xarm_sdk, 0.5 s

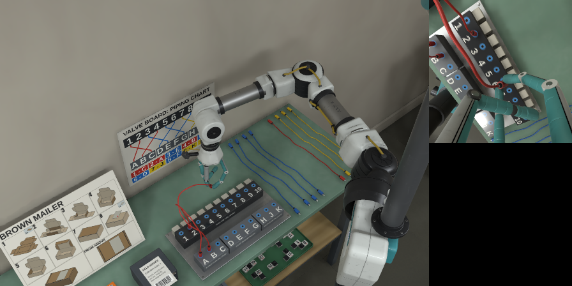R 530 -228 184, 0 5 -100, -6 -100 -5, 38, tips 0 53 155, 11 4 200, -11 4 200. Base. Camera 153 752 1565, 23 -63 -74, -95 -32 -2
arm.set_servo_cartesian([530.0, -228.2, 183.5, -177.1, 0.0, -3.3])
arm.set_gripper_position(185)
arm.move_thumb(0.0, 53.2, 154.6)
arm.move_index(11.2, 4.3, 200.0)
arm.move_middle(-10.6, 3.6, 199.5)
base.move(0.0, 0.0, 0.0)

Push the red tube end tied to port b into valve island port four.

arm.set_servo_cartesian([529.3, -211.0, 118.8, -154.2, 3.0, -11.0])
arm.set_gripper_position(113)
arm.move_thumb(0.0, 53.5, 154.7)
arm.move_index(3.3, 2.8, 197.5)
arm.move_middle(-3.4, 2.7, 197.5)
base.move(-0.1, -0.1, 0.0)
